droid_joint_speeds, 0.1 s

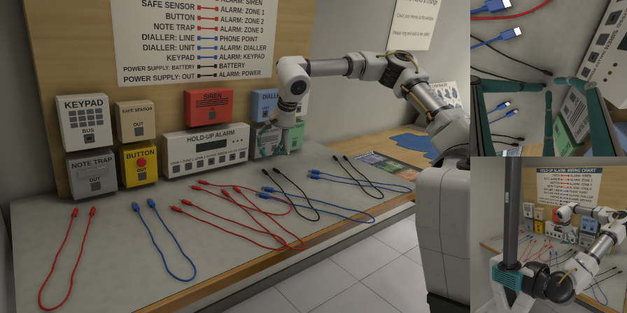R joints 135 28 -109 95 -83 84 -95, 639 -75 75, 32 -13 -94, 87 -37 34, 27, tips 0 -19 167, 17 10 200, -17 10 200. Torso joints 175. Base. Camera -26 717 495, 67 -63 -39, -67 -74 5

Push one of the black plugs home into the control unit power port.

[-0.21, -0.05, -0.06, 0.01, -0.18, -0.18, 0.02, 0.85, 0.000, 0.000, 0.000, 0.000, 0.000, 0.000, 0.000, 0.000, 0.000, 0.000, 0.000, 0.000, 0.00]
